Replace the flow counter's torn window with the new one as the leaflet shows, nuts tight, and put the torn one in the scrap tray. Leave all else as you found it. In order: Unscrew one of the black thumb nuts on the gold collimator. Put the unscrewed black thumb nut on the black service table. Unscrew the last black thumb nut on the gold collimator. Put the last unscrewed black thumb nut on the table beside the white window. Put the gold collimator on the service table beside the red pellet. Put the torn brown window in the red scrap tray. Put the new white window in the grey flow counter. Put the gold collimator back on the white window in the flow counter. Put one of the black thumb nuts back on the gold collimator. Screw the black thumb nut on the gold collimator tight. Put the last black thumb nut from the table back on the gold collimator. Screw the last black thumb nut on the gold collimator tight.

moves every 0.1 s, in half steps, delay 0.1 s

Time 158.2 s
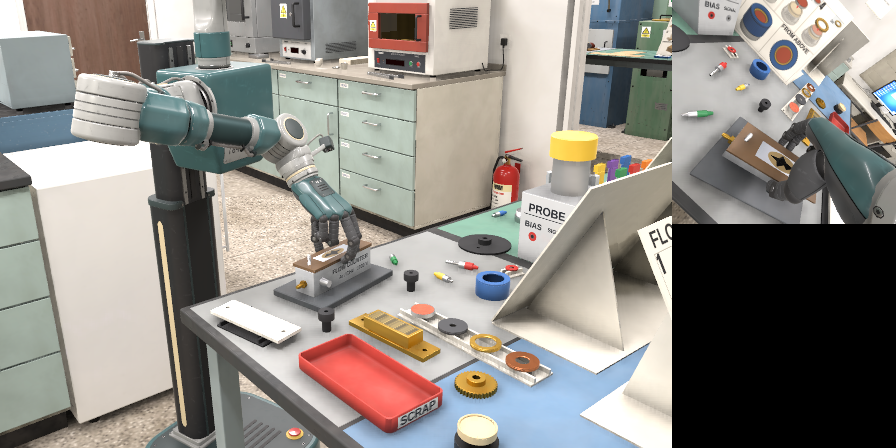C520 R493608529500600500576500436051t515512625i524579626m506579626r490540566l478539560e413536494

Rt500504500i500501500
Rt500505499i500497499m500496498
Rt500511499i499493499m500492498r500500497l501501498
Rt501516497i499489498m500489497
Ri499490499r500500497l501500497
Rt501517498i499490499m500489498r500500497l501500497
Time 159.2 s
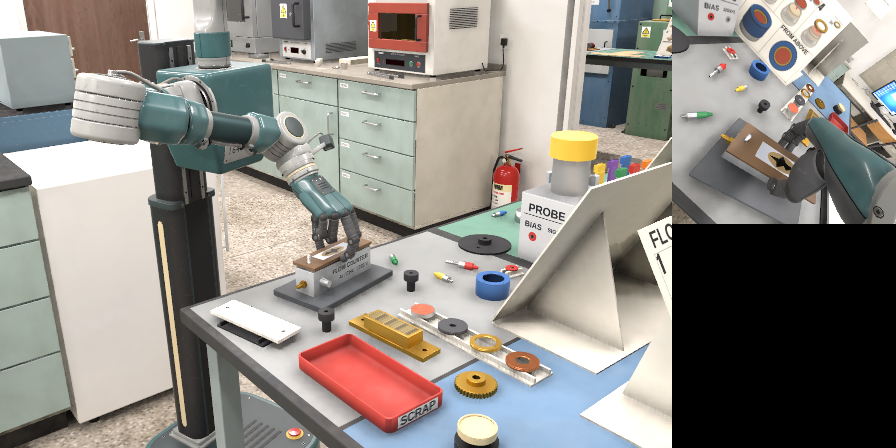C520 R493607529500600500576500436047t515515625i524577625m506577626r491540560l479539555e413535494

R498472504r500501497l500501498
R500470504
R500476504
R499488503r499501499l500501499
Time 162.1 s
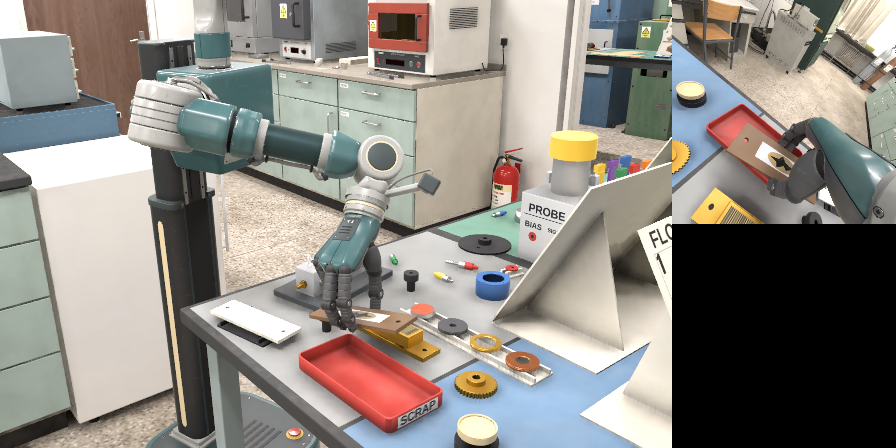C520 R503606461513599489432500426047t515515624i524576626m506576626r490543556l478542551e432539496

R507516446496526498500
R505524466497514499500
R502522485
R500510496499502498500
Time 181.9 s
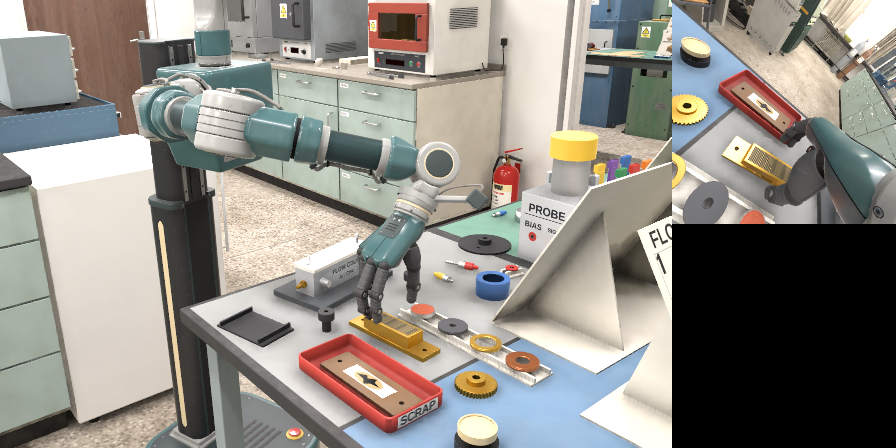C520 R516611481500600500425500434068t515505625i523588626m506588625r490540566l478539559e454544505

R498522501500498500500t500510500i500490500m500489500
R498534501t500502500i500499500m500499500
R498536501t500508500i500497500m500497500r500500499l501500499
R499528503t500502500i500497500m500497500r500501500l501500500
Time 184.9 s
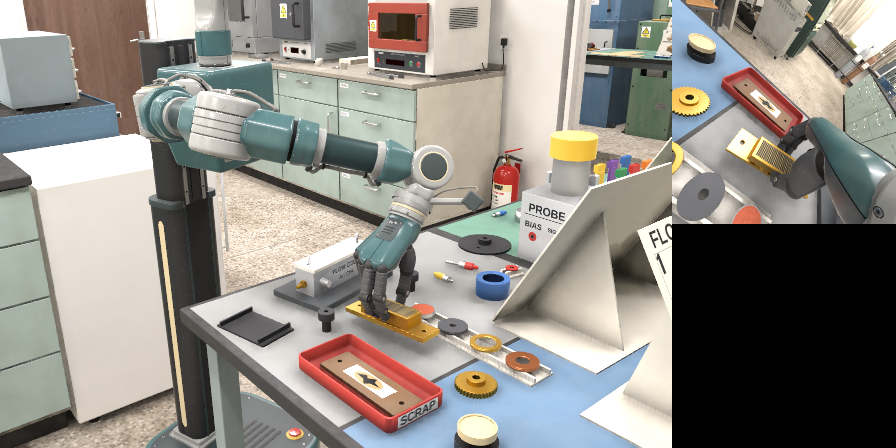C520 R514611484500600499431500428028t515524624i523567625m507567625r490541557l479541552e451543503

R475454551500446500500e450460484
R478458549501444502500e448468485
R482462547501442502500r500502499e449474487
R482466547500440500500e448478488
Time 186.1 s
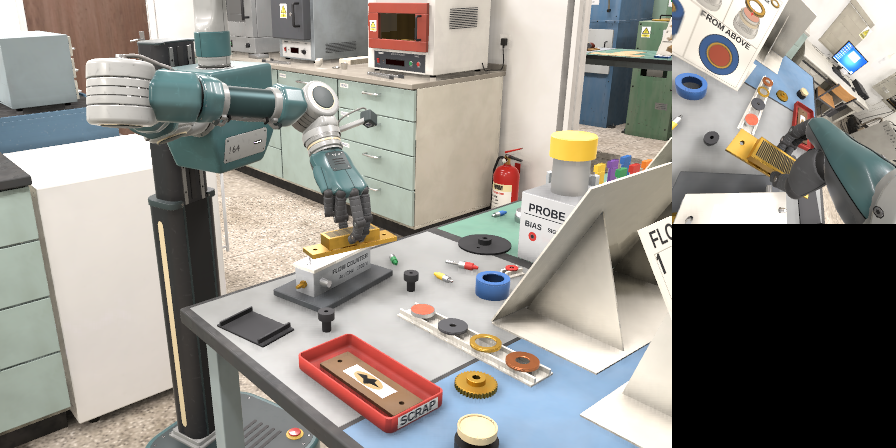C520 R500593514500600499550500413028t515524624i523567625m507567625r490543556l478542551e416530495

R474500561502456499500e460510496
R477508554502470499500e477510498
R484512538500484500500e492508498
R492514521e499508498
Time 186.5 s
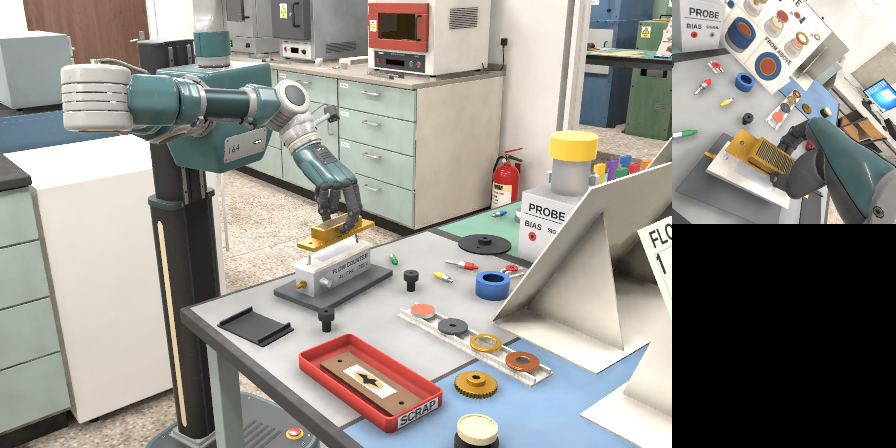C520 R494593526500600500575499434028t515524624i523567625m507567625r490543556l478542551e409532494

R498510508i499483495e499506498
Re496502498
hold
hold
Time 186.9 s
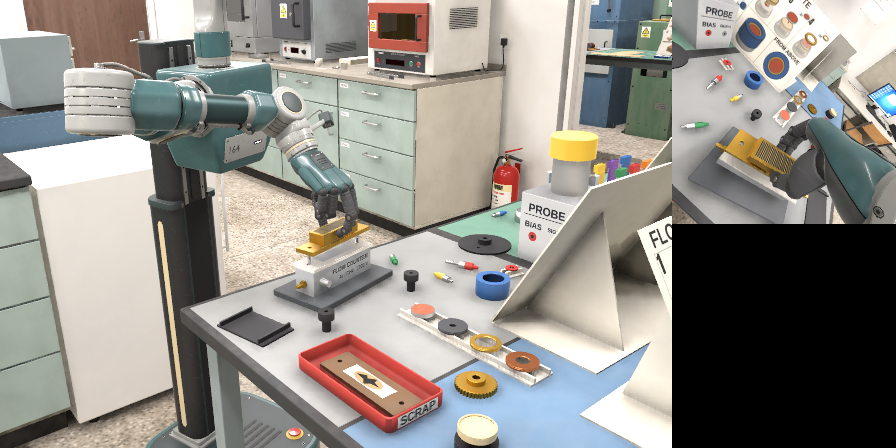C520 R493596529500600499576500436028t515524624i525567625m507567625r490543556l478542551e410533494

hold
R499498503
R497498502500502500500
R497500502500504500500
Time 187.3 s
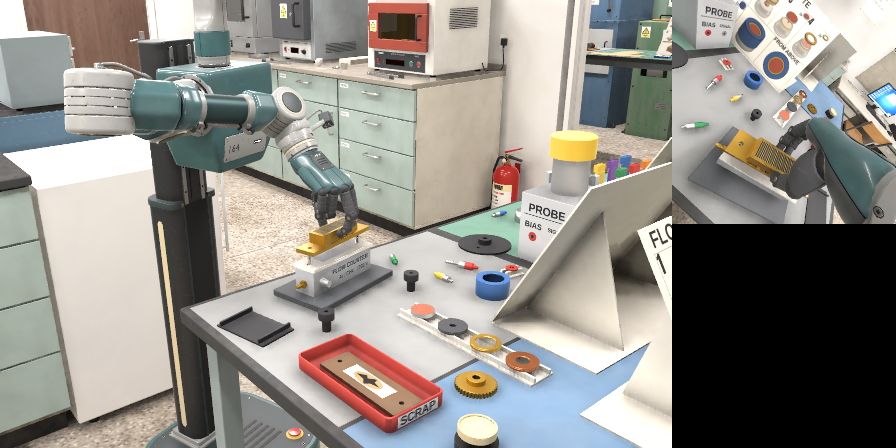C520 R493596529500600500576500435028t515524624i525567625m507567625r490543556l478542551e410533494

R499504503
R499506503
R499502503
R499500503
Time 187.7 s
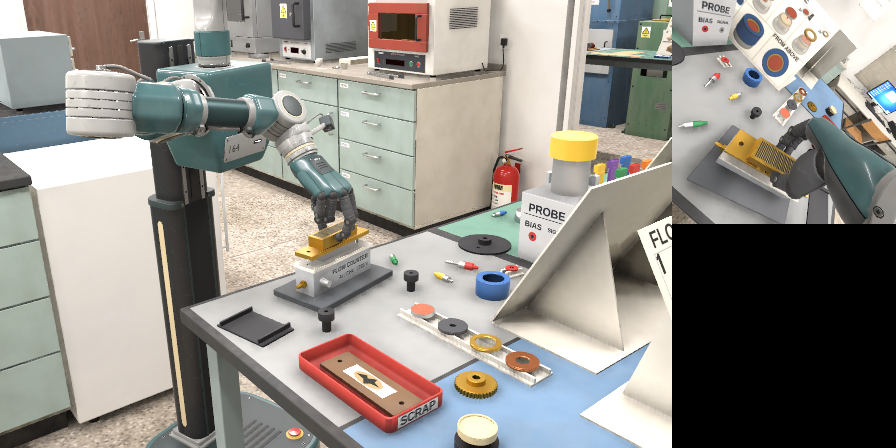C520 R493598528500600500575500434028t515524624i525567625m507567625r490543556l478542551e410534494

R500500504
hold
hold
Rt505535486i497484495m498482492
hold
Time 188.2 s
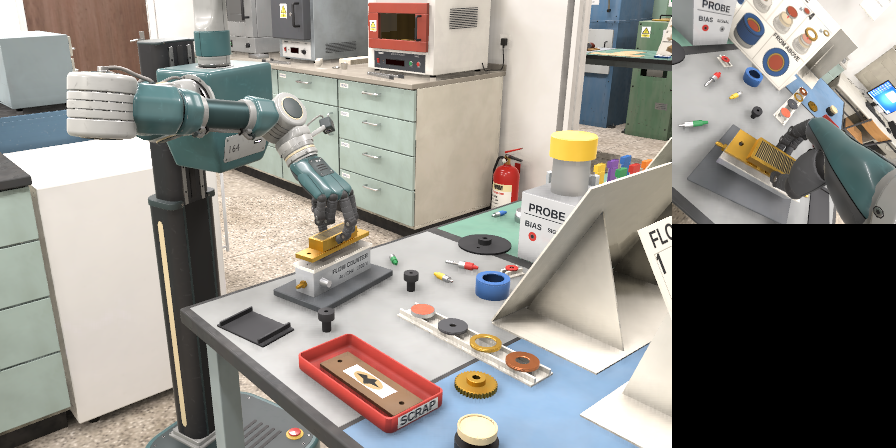C520 R493599529500600500575500434028t515524624i525567625m507567625r490543556l478542551e411534494

R499496503
R499498503
R498502504
R498506504
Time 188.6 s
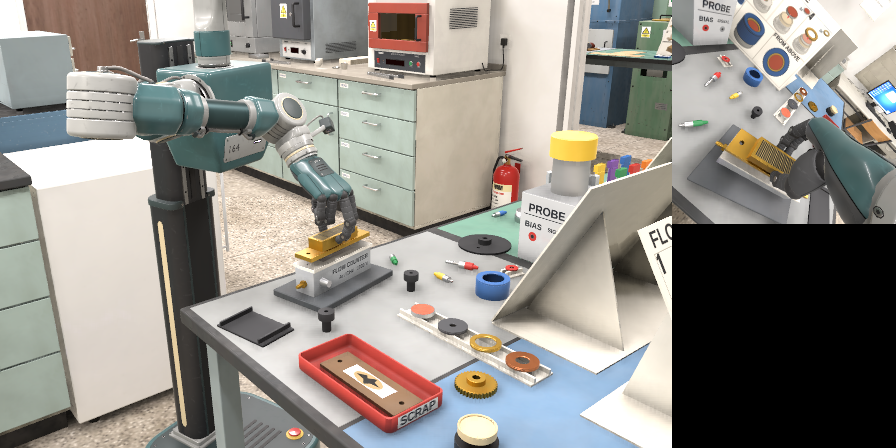C520 R493599529500600500575500434028t516525624i524567625m507567625r490543556l478542551e411534494

R498508504
R499508506
R499508503
R499506503
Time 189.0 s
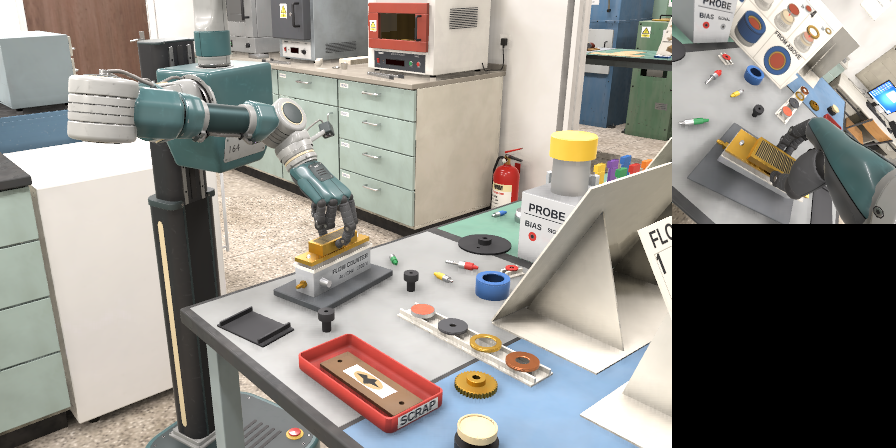C520 R493601529500600500575500434028t516525624i524567625m507568625r490543556l478542551e411535493

R499506503
R499506503
R499496503
hold
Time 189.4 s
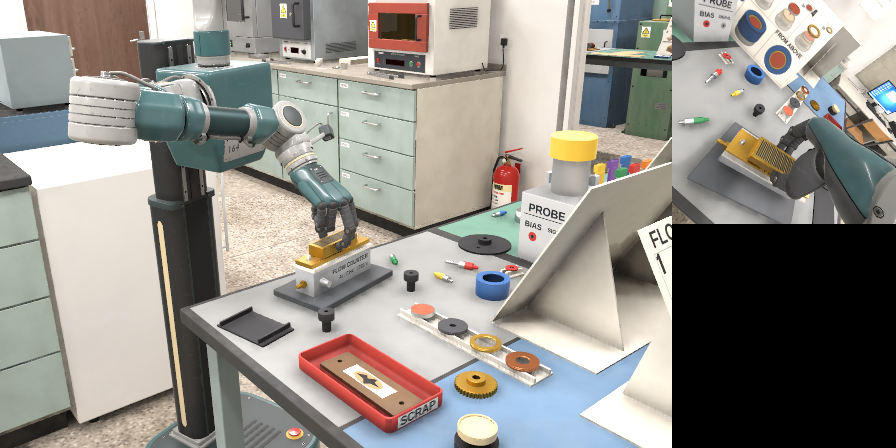C520 R493602529501600499575499434027t516525624i524567625m507568625r490543556l478542551e411536493

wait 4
R498500504t503527491i498487496m499486494
Rt501509498i499495499m500495498
Rt500499500i500501500m500501500
Ri500501500m500501500
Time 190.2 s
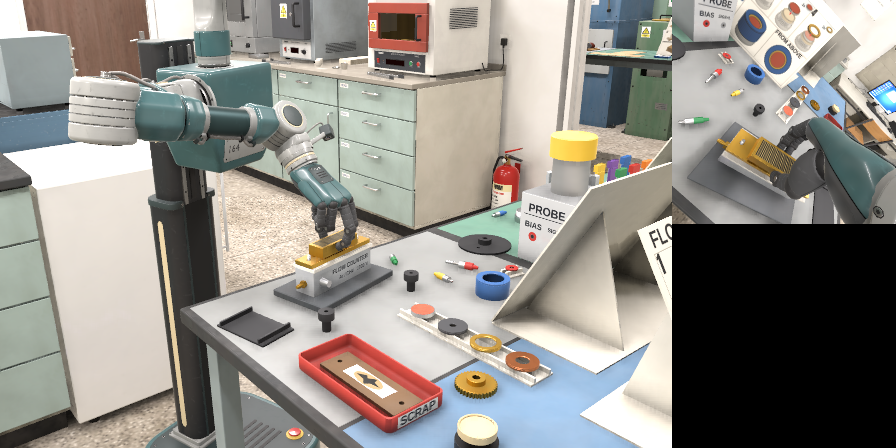C520 R493602529500600500575499434028t516525624i524568626m507568626r490543556l478542551e411536493

Rt500498500i500501500m500501500
Rt500498500i500502500m500501500
Rt500494500i500505500m500505500r500499501l500499501
Rt500492500i500509499m499509499r500499502
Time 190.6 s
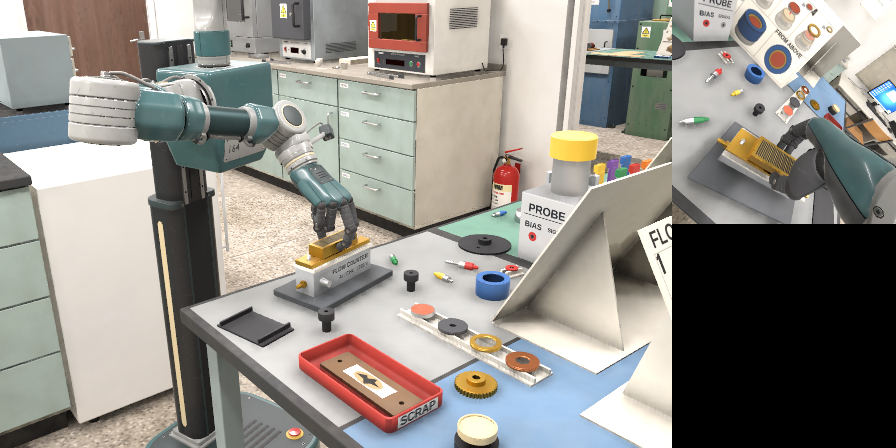C520 R493602529500600500575500434034t516522624i524571626m507571626r490543556l478542551e411536493

Rt500495500i500506500m499507500r500498506l501498505
Ri500502500m500503500r500499504l501499504
R501496502r500499507
R501482502m500499500l501499503
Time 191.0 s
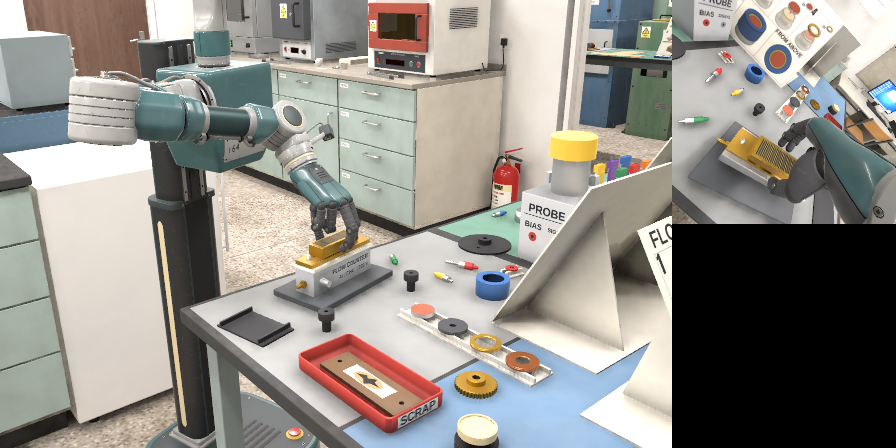C520 R493602529500600500575500434047t515516624i524578626m506578626r490541561l479540555e411536493

R506466501r500499503
R526456500r500500502l500499503
R555458497
R577476492
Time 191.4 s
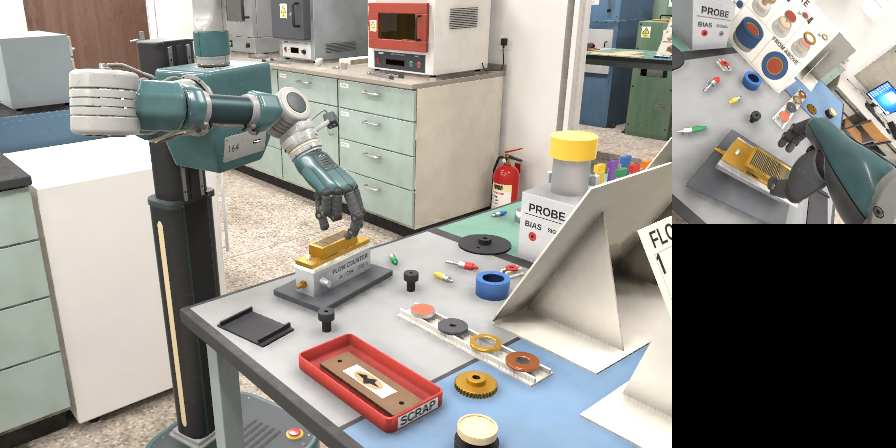C520 R497595528500600500575500434047t515516624i524577626m506578626r490540566l479539558e412533494

R587496489500498500500
R587520489e566502511
R581538490e566512511
R570548492499498498500e557522509
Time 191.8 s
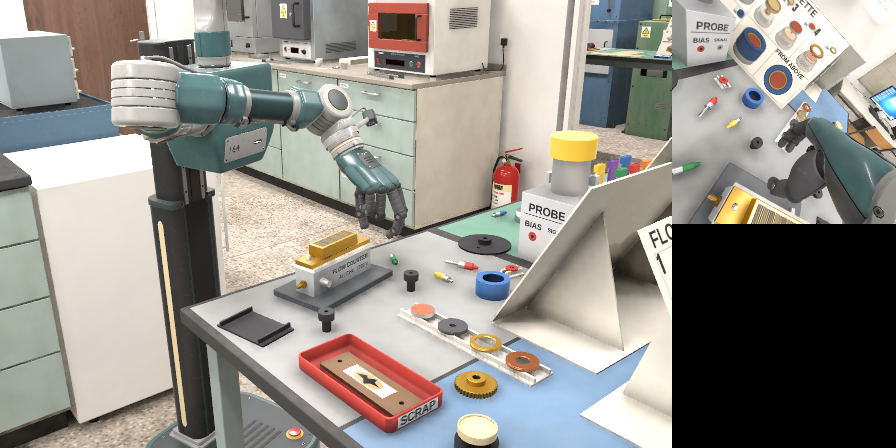C520 R515596525499600500576500435046t515516624i524577626m506578626r490540566l478538559e426531496

R557548493e547524508
R540538496
R528526499
R513514502
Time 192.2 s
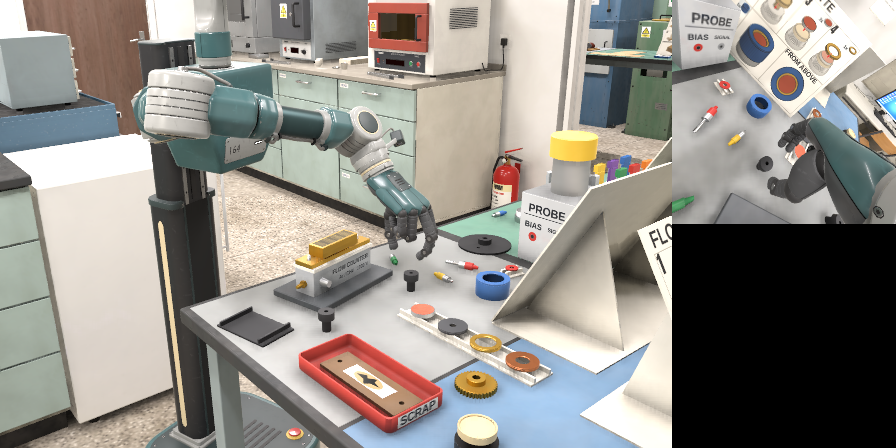C520 R527605524500600500576500436046t515516624i524577626m506578626r490540566l478539559e437535498

R504504502
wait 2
Ri499502500m500499499
Rt499494501i498509501m499489495
Rt499484501i495519501m499474480
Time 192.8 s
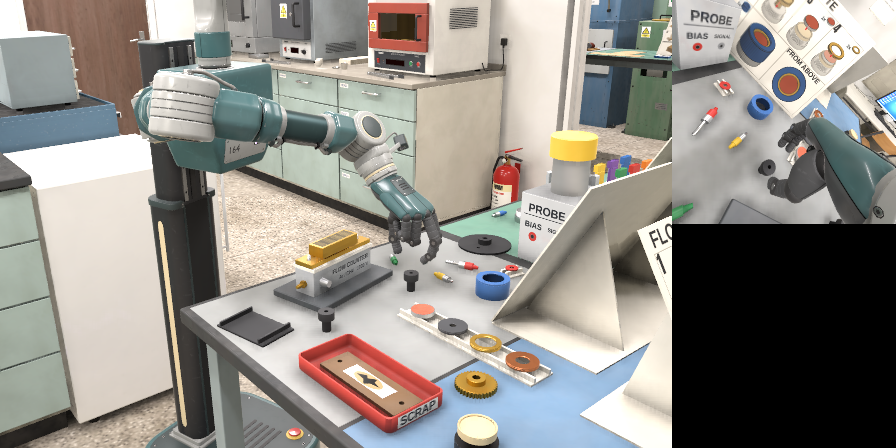C520 R528607524500600500576500435046t515516624i524577626m506577625r490540566l478539559e439536499

Rt500476499i495523499m500469460
Rt501479498i494519497m500480461
Rm501493472
hold
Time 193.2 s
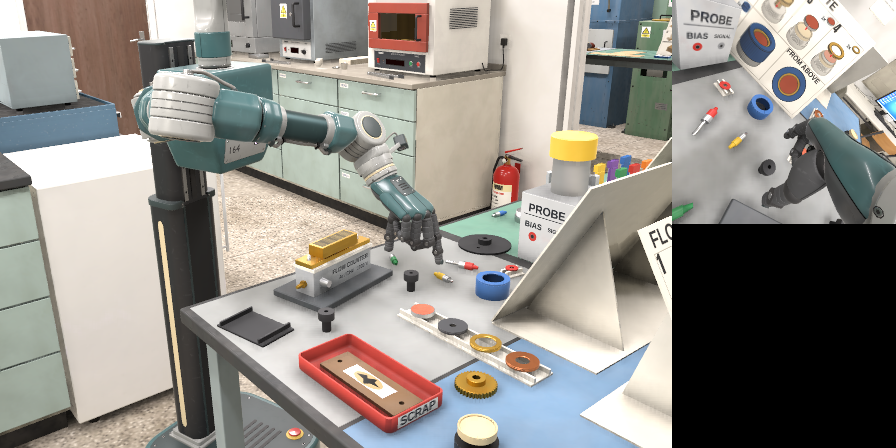C520 R528607524500600500576500435065t515493624i518602625m505545588r490540566l478539559e439536499

Ri499501499m501499494
hold
R499500503t499505501i499495501
R499506503t499510501i499491500
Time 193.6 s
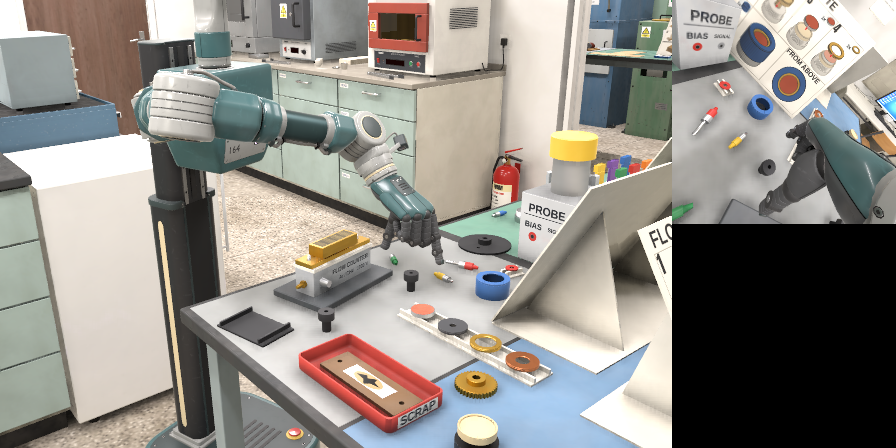C520 R528607524500600500576500435070t516488623i516602625m506544575r490540566l478538559e439536499

R499512503t500513501i500490500
R501514502t500512500i500493499
R501516502t500511500i500492500
R499520503t500512500i500489500
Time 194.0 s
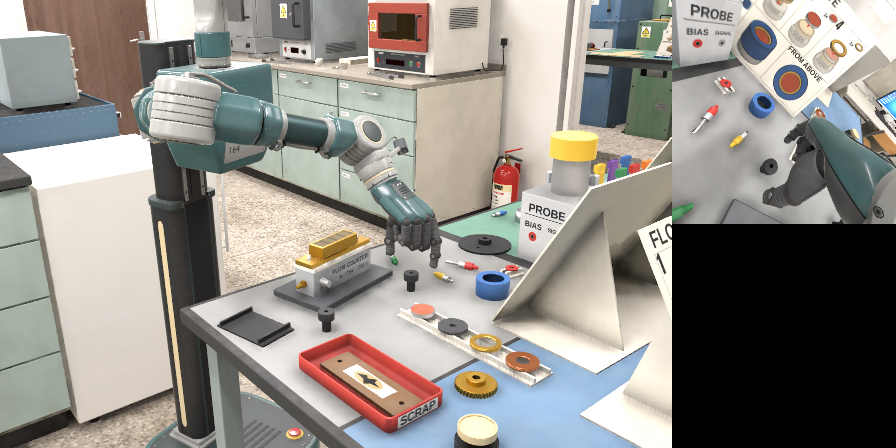C520 R528609523500600500576500435050t515502625i515591626m507544574r490540566l478539559e439538499

R499524503t500512500i500489500
R499526503t500510500i500490500
R499522503t500508499i500493499m500500499r500500499l501501500
R499520503t500498500i500498500m499500500r500499500
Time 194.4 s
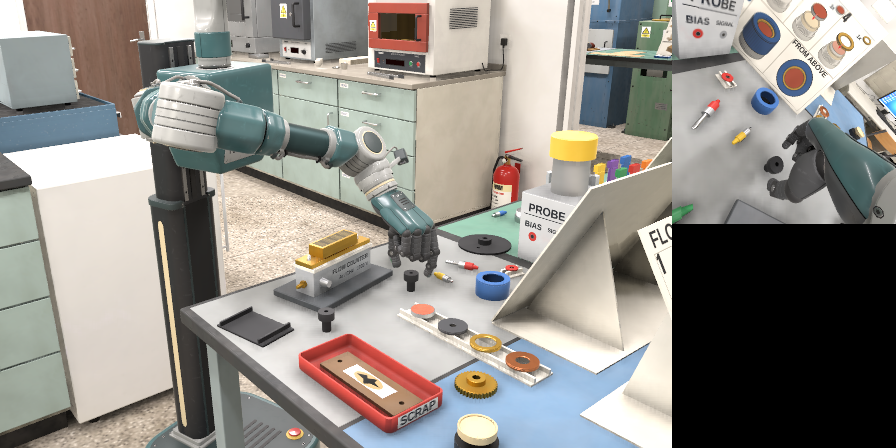C520 R528614523500600500576500435030t515515625i515578626m507544574r490540566l478539559e440540499

R499514503t500498500i500498500
Rt501511499i502487498m500500499r500500499l500500499
Rt500502500i499500500m501500500r500501500l500500501
Ri500503500
